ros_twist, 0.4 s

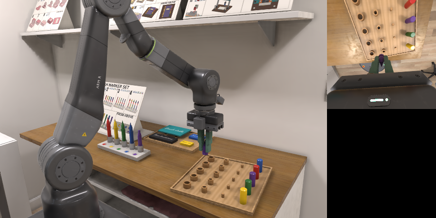R 452 -193 159, 0 -1 -100, 0 -100 1, 14. Base. Camera -268 -615 529, 74 61 -27, 63 -78 -4

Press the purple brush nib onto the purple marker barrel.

twist: {linear: {x: 0.046, y: 0.222, z: 0.049}, angular: {x: 0.00, y: 0.00, z: 0.00}}
gripper: {position: 0.000}
cmd_vel: {linear: {x: 0.000, y: 0.000}, angular: {z: 0.000}}
